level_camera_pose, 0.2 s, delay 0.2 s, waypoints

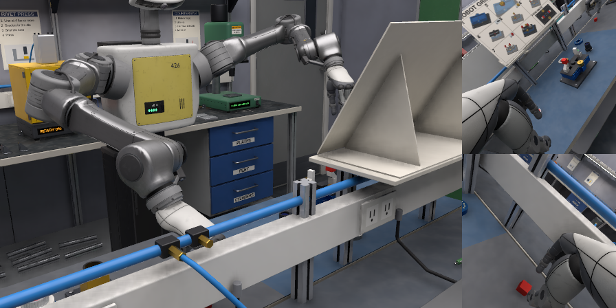R -56 440 730, 0 100 0, 84 0 -54, 19, tips 15 26 134, 17 76 136, 7 47 80, -11 43 72. L 339 287 1477, 0 100 0, -31 0 95, 19, tips 15 -26 134, 17 -75 135, 7 -47 80, -11 -43 71. Camera 501, 0 27 96, 100 2 0
R486610432500600500584500446019t500500500i500500500m500500500r500500500 L585572619500600500469500595019t500500500i500500500m500500500r500500500

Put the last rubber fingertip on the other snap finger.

R485615433500600500582500443019m500500499 L585572619500600500468500595019
